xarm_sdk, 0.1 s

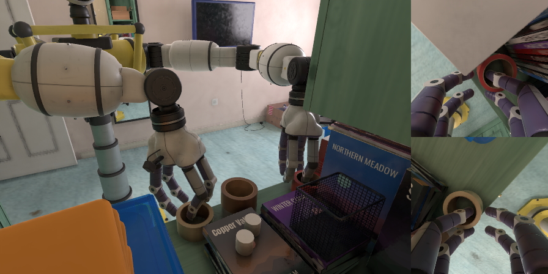R 779 -17 37, 13 6 -99, -90 -40 -14, 30, tips 30 -28 235, 29 28 235, -29 28 235, -29 -27 235. L 904 347 36, 9 -10 -99, 66 -74 14, 30, tips 30 28 235, 29 -28 234, -29 -28 234, -29 28 234. Camera 1203 -301 482, -69 59 -42, 65 76 -2
right.set_servo_cartesian([778.6, -17.2, 37.2, -171.9, -0.1, -66.1])
right.set_gripper_position(125)
right.move_thumb(29.5, -27.8, 234.7)
right.move_index(29.5, 27.5, 234.8)
right.move_middle(-29.5, 27.5, 234.8)
right.move_ring(-29.5, -27.4, 234.8)
left.set_servo_cartesian([904.3, 347.4, 36.2, 172.0, -0.1, 41.8])
left.set_gripper_position(127)
left.move_thumb(29.6, 28.1, 234.6)
left.move_index(29.5, -27.6, 234.3)
left.move_middle(-29.5, -27.6, 234.5)
left.move_ring(-29.5, 27.6, 234.4)

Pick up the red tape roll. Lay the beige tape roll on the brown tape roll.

right.set_servo_cartesian([778.9, -17.1, 37.0, -171.9, -0.1, -66.1])
right.set_gripper_position(89)
right.move_thumb(29.5, -22.8, 234.7)
right.move_index(29.5, 22.5, 234.8)
right.move_middle(-29.5, 22.5, 234.8)
right.move_ring(-29.5, -21.4, 234.8)
left.set_servo_cartesian([904.4, 347.5, 35.7, 172.0, -0.1, 41.8])
left.set_gripper_position(94)
left.move_thumb(29.5, 23.1, 234.6)
left.move_index(29.5, -23.6, 234.3)
left.move_middle(-29.5, -22.6, 234.5)
left.move_ring(-29.5, 22.6, 234.4)
